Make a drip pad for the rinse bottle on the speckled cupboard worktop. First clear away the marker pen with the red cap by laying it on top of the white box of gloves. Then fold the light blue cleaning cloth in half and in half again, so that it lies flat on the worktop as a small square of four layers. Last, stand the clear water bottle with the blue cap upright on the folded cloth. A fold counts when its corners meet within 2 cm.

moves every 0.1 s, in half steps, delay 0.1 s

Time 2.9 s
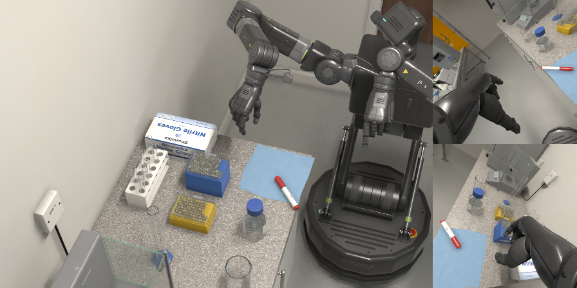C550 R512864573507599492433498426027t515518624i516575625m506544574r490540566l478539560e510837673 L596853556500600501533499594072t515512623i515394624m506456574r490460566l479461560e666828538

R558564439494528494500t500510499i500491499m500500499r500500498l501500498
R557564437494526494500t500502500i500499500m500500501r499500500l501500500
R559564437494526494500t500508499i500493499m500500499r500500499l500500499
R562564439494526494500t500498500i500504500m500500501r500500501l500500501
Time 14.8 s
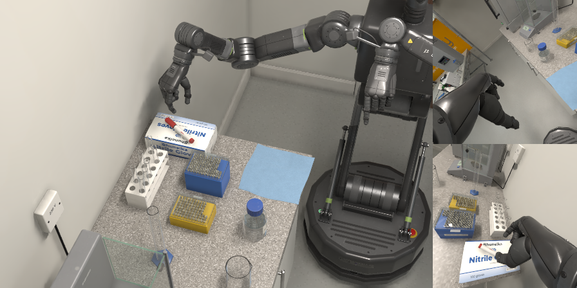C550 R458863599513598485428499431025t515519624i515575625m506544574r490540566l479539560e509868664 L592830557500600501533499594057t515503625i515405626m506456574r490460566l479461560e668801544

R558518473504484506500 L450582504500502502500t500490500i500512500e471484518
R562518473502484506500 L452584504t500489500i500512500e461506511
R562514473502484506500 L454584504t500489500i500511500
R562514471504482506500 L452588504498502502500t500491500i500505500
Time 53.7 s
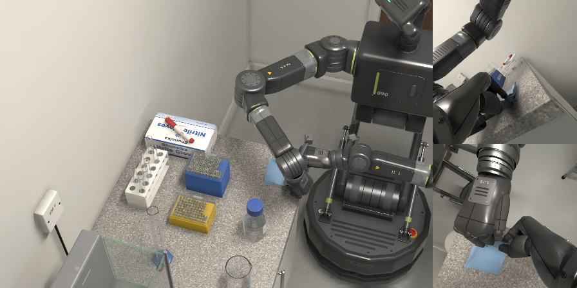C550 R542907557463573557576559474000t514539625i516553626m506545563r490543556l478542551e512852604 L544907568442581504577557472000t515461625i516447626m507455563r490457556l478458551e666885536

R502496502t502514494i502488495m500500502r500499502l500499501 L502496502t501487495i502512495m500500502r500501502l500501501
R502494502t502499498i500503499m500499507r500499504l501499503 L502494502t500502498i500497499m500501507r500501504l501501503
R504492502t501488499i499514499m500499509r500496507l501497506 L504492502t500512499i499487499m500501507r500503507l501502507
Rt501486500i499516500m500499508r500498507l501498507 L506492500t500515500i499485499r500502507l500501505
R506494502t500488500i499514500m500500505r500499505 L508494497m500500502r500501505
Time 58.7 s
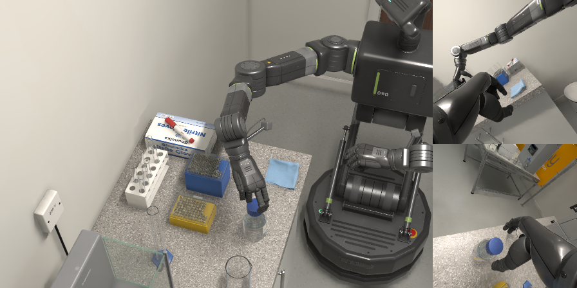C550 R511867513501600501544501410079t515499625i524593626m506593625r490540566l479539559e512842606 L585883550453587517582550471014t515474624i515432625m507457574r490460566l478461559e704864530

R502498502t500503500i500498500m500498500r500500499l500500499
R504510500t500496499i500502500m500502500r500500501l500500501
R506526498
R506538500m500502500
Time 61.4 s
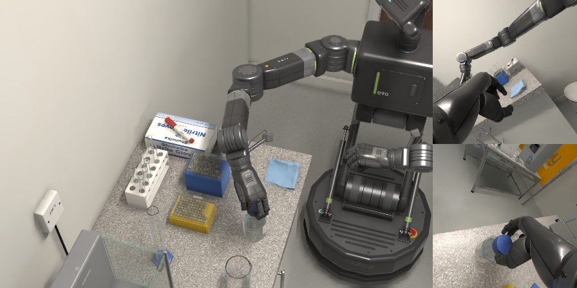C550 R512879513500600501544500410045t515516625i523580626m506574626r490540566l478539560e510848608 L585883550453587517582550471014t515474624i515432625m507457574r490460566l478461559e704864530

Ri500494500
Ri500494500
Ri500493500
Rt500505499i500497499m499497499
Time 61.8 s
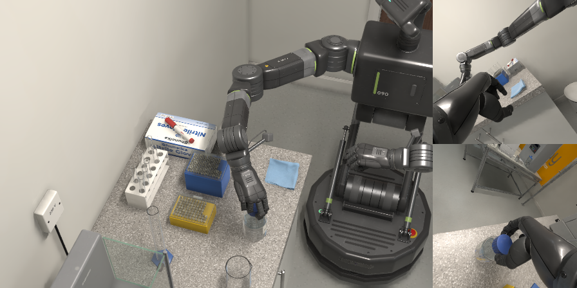C550 R512879513500600501544500410044t515515624i523574626m507574626r490540566l478539560e510848608 L585883550453587517582550471014t515474624i515432625m507457574r490460566l478461559e704864530

Rt501518497i499492497m499491497r500500498l501501498
Rt502530493i498486496m499486495r500500497
Rt503534490i498482495m500484494r500500497l501500497
R502494502i498481495m500483494r500500497l500500497
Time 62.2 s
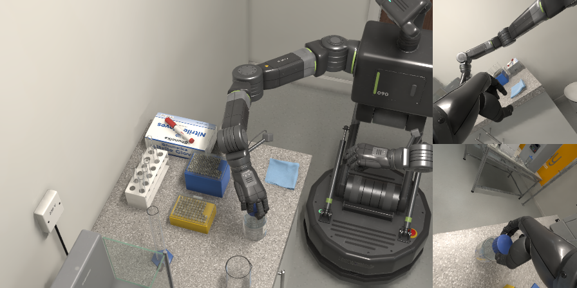C550 R512879513500600501544500410039t515518624i523571625m506572625r490540564l479540558e510848608 L585883550453587517582550471014t515474624i515432625m507457574r490460566l478461559e704864530

R502492502t502527493i499484496m500486496r500500497
R502486502t501523495i499486497m499488497r500500497l501500498e502488498
R502478502t501525494i498486497m499487496r500500497l501501498
R504468502t502529492i498485496m499485495l500501498
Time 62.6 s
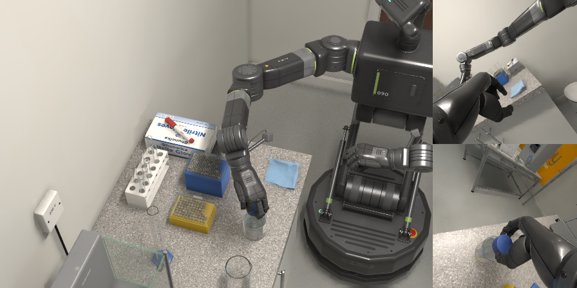C550 R512879513500600501544501410038t515518624i524571625m507572625r490540561l479540556e510847608 L585883550453587517582550471014t515474624i515432625m507457574r490460566l478461559e704864530

R506466502t503532490i497483495m500484494r500501497l500500498
R504468502t503534490i498482495m500483494l500500498
R504474502
R504482500r499501499l500501499
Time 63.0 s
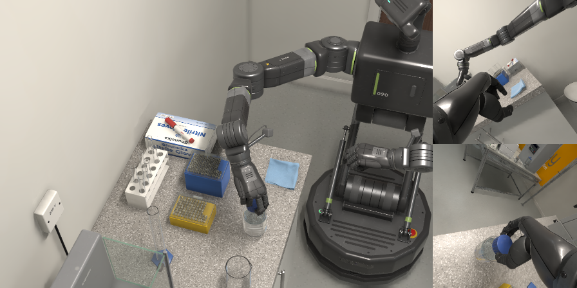C550 R512874513500600501544500410038t515518624i524571625m507572625r490541558l479540553e511845607 L585883550453587517582550471014t515474624i515432625m507457574r490460566l478461559e704864530

hold
R502492502
Rt504534490r500501499l500501499
hold
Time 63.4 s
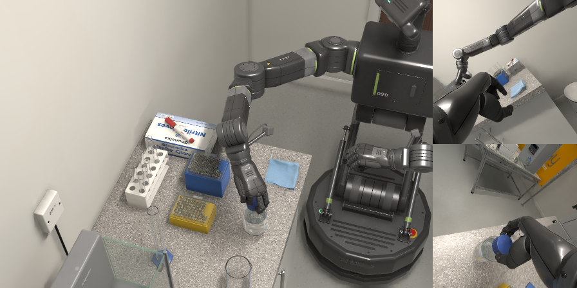C550 R512872513500600501544500410038t515518624i525570625m507572625r490542557l478541552e511844606 L585883550453587517582550471014t515474624i515432625m507457574r490460566l478461559e704864530

hold
hold
hold
hold
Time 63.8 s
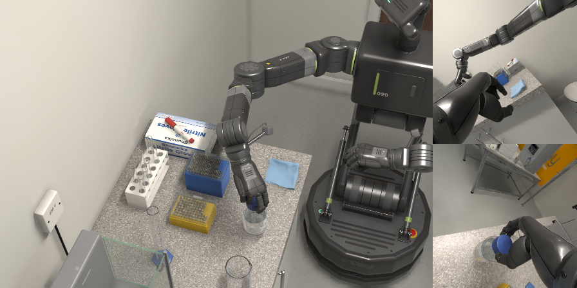C550 R512872513500600501544500410038t515518624i525570625m507572625r490542556l478542551e511844606 L585883550453587517582550471014t515474624i515432625m507457574r490460566l478461559e704864530

R516486527
R528478554
R536476575
R540482583e470502579
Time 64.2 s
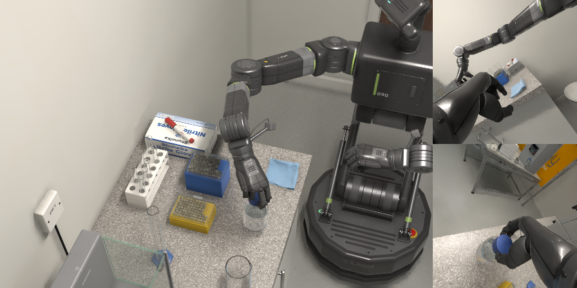C550 R514871516500600501544500410038t515518624i525570625m507572625r490542556l478542551e508844612 L585883549453587517582550471014t515474624i515432625m507457574r490460566l478461559e704864530

R545488587e474502582
R545492587e480504576
R543490587
R541494587t505534490i497483495r500501500
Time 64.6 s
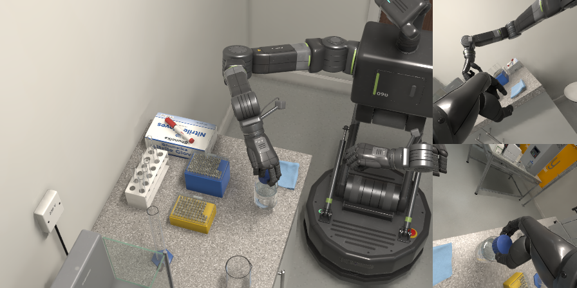C550 R523868536500600500544500410038t515518624i525570625m507572625r490542556l478542551e503845630 L585883550453587517582550471014t515474624i515432625m507457574r490460566l478461559e704864530

R539496587
R539498587
R536502577
R531508564
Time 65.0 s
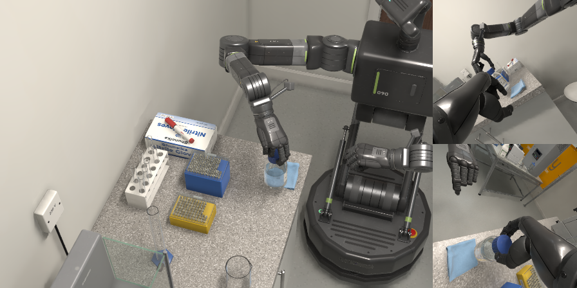C550 R530868554500600500544500410038t517518624i524570625m507571625r490543556l478542551e500848645 L585883550453587517582550471014t515474624i515432625m507457574r490460566l478461559e704864531

R521514541
R512520523
R507520512
R507514508
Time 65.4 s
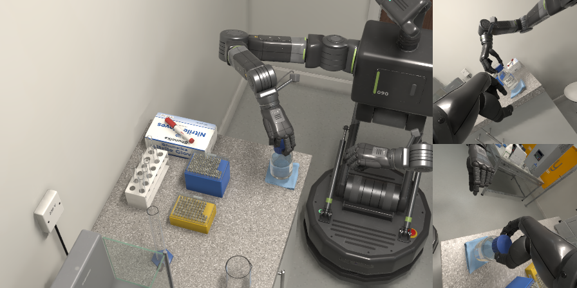C550 R535871563500600500544500410038t517518624i524570625m507571625r490543556l478542551e500850654 L585883550453587517582550471014t515474624i515432625m507457574r490460566l478461559e704864531

R506504506
Rt502535489
hold
hold
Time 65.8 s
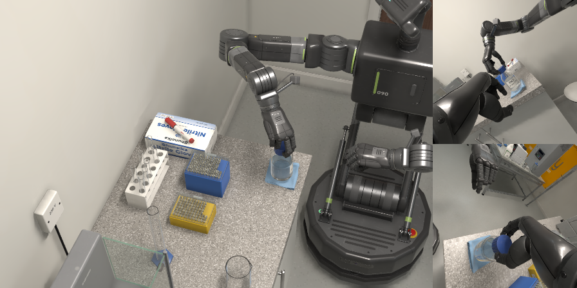C550 R535875565500600501544500410038t517518624i524570625m507571625r490543556l478542551e501851655 L585883550453587517582550471014t515474624i515432625m507457574r490460566l478461559e704864531

hold
hold
hold
R502500502
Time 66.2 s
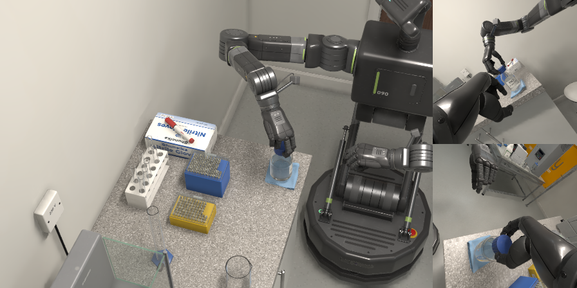C550 R535875565500600501544500410038t516518624i524570625m507571625r490543556l478542551e501851655 L585883550453587517582550471014t515474624i515432625m507457574r490460566l478461559e704864531

R502504502
R502506502
R504504502
R504502502
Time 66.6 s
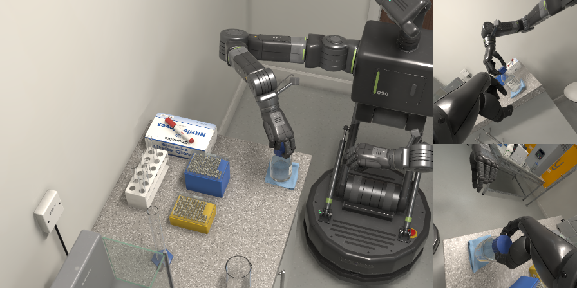C550 R535876565500600501544500410038t516518624i524570625m507571625r490543556l478542551e501851656 L585883550453587517582550471014t515474624i515432625m507457574r490460566l478461559e704864531

R504502502
R502502502
R502504502
R502504502
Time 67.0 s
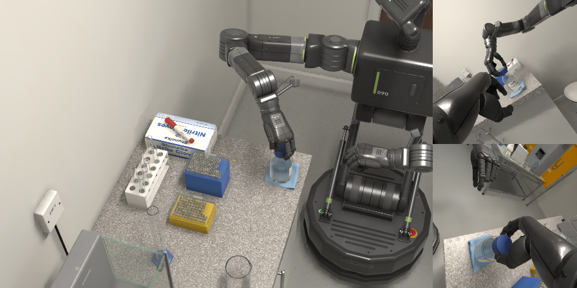C550 R535878565500600500544500410038t516518624i524570625m507571625r490543556l478542551e501852656 L585883550453587517582550471014t515474624i515432625m507457574r490460566l478461559e704864531

R502494502
Rt501534489
hold
hold
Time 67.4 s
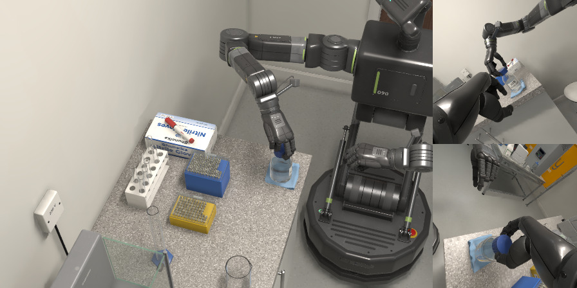C550 R535878565500600501544500410038t516518624i524570625m507571625r490543556l478542551e501852656 L585883550453587517582550471014t515474624i515432625m507457574r490460566l478461559e704864531

hold
hold
R504498500
hold
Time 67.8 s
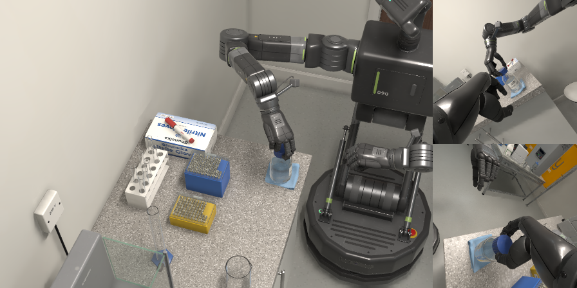C550 R535878565500600501544500410038t515518624i524570625m507572625r490543556l478542551e501852656 L585883550453587517582550471014t515474624i515432625m507457574r490460566l478461559e704864531

R502498502
R502498502
hold
hold
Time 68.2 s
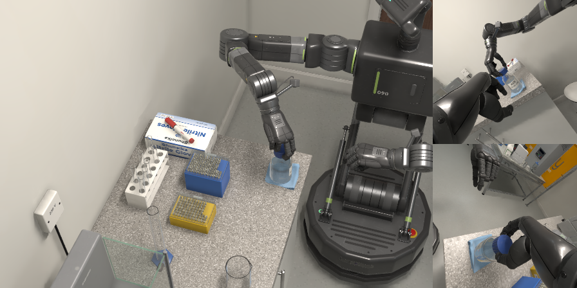C550 R535878565500600501544500410038t515518624i524570625m507572625r490543556l478542551e501852656 L585883550453587517582550471014t515474624i515432625m507457574r490460566l478461559e704864531

R502494502
hold
hold
Rt504534489
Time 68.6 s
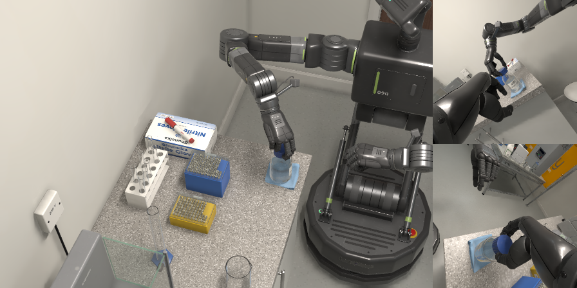C550 R535878565500600501544501410038t515518624i524570625m507572625r490543556l478542551e501852656 L585883550453587517582550471014t515474624i515432625m507457574r490460566l478461559e704864531

R502498502t502521496i498490498m499490497
Rt500504500i500498500m500498500
Rt500499500i500501500m500501500
Rt500499500i500501500m500501500
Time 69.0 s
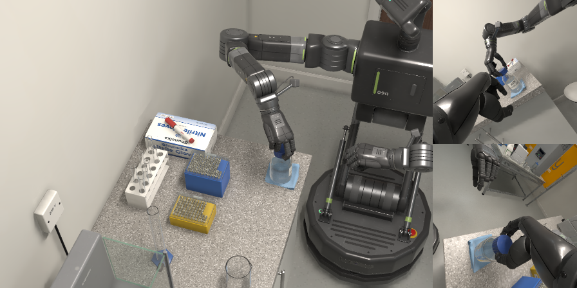C550 R535878565500600500544500410039t515517624i524571626m506572626r490543556l478542551e501852657 L585883550453587517582550471014t515474624i515432625m507457574r490460566l478461559e704864531

Rt500499500i500502500m500502500
Rt500498500i500502500m500502500
Rt500495500i500508500m500507500r500499502l500499502
Rt500491500i500513500m500512500r500497504l500499503
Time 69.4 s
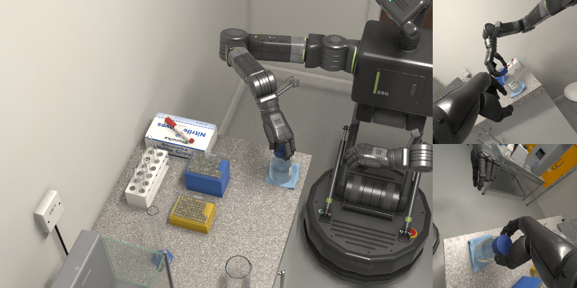C550 R535878565500600501544500410044t515515625i524573626m507574626r490543556l478542551e501852657 L585883550453587517582550471014t515474624i515432625m507457574r490460566l478461559e704864531

Rt500488500i500516500m500515500r500498506l501498506
Ri499512500m500512500r500499504l500499504
Rl500500503
Rr500500502l500500502
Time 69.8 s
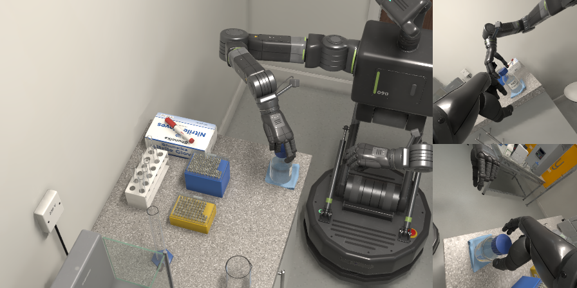C550 R535878565500600501544500410072t515503625i524590626m507590626r490541562l478540556e501852657 L585883550453587517582550471014t515474624i515432625m507457574r490460566l478461559e704864531

hold
Rr500500502
Rr500500502l501500501
Rr500500502
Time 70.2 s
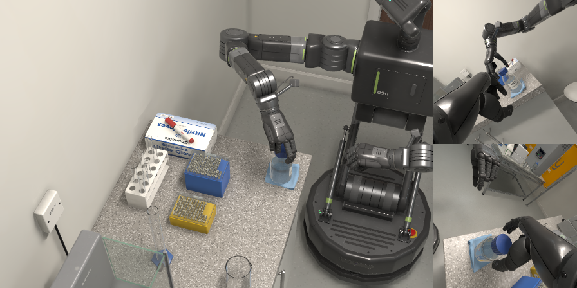C550 R535878565500600501544500410076t515501625i523592626m507592626r490540564l478540558e501852657 L585883550453587517582550471014t515474624i515432625m507457574r490460566l478461559e704864531

Rl500499501
R504492500l500499501
R504478500
R502462500
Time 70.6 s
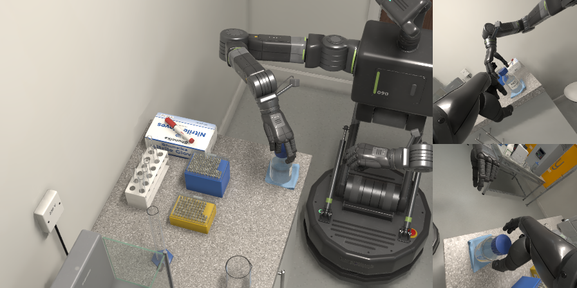C550 R535877565500600501544500410076t515501625i523592626m507592626r490540566l478539560e501852656 L585883550453587517582550471014t515474624i515432625m507457574r490460566l478461559e704864531

R500448502
R493444509496502498500
R472450522490506497500
R450460534483510493500
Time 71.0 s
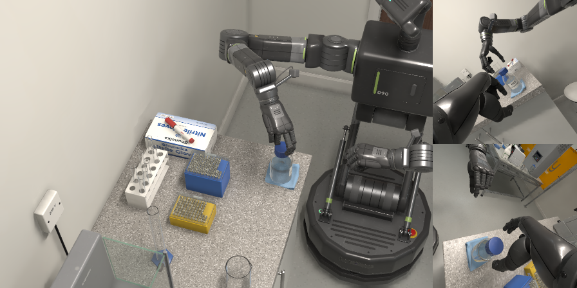C550 R534867566501600498543498410076t515501625i523592626m507592626r490540566l479539560e501850655 L585883550453587517582550471014t515474624i515432625m507457574r490460566l478461559e704864531

R437468539481514491500
R433474539479514492500
R433476537479514494500
R440478535481512493500
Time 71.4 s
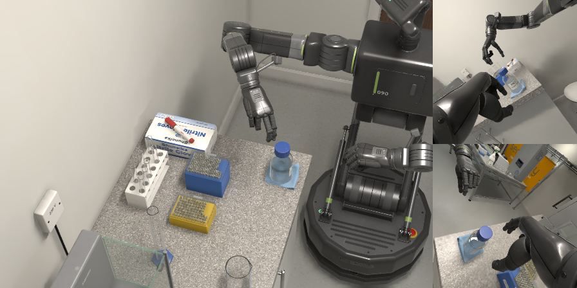C550 R520861573506598484534483408076t515501625i523592626m507592626r490540566l479539560e503853669 L585883550453587517582550471014t515474624i515432625m507457574r490460566l478461559e704864531

R454482530486510495500
R469486520490506497500
R487492509
hold
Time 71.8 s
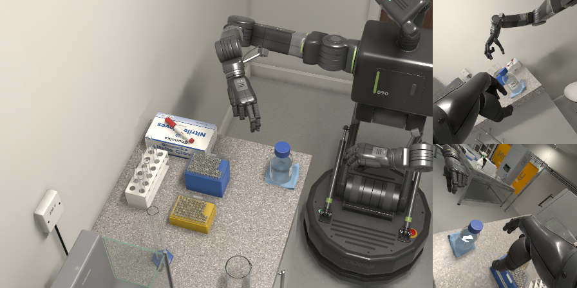C550 R511858578508596474527472408076t515501625i523592626m507592626r490540566l479539560e506856679 L585883550453587517582550471014t515474624i515432625m507457574r490460566l478461559e704864531

R504498500500502500500
hold
R502498502500500500500
hold
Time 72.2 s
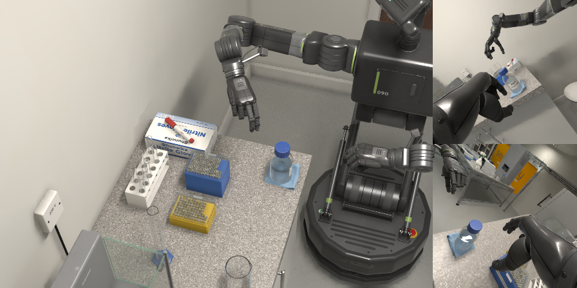C550 R511858578508596474527472408076t515501625i523592626m507592626r490540566l479539560e507856679 L585883550453587517582550471014t515474624i515432625m507457574r490460566l478461559e704864531

R502498500
hold
hold
R504496498
hold
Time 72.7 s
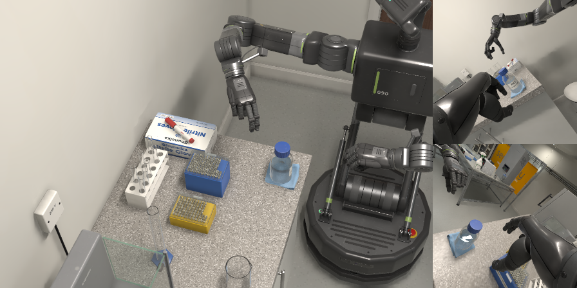C550 R511858578508596474527472408076t515501625i523592626m507592626r490540566l479539560e507856679 L585883550453587517582550471014t515474624i515432625m507457574r490460566l478461559e704864531

hold
hold
hold
hold
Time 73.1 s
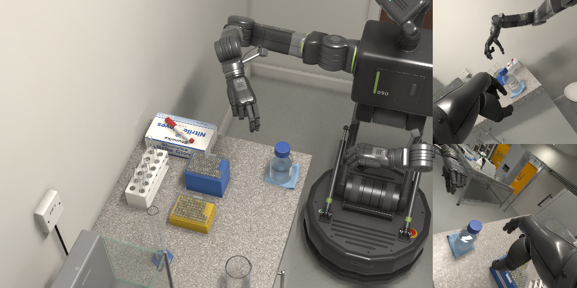C550 R511858577508596474527472408076t515501625i523592626m507592626r490540566l479539560e506856679 L585883550453587517582550471014t515474624i515432625m507457574r490460566l478461559e704864531

hold
hold
hold
hold
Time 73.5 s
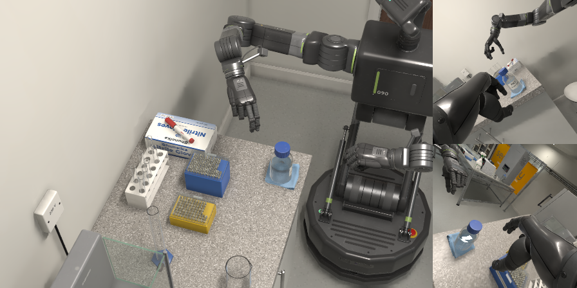C550 R511858577508596474527472408076t515501625i523592626m507592626r490540566l479539560e506856679 L585883550453587517582550471014t515474624i515432625m507457574r490460566l478461559e704864531

done
